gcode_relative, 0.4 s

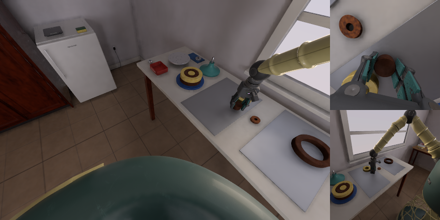R 742 -118 35, 0 0 -100, -20 98 0, 47. Camera 118 34 601, 55 28 -79, 46 -89 0

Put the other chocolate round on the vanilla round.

G91 G1 X-1.2 Y-0.4 Z29.7 A0.0 B0.0 C0.0 S37.2
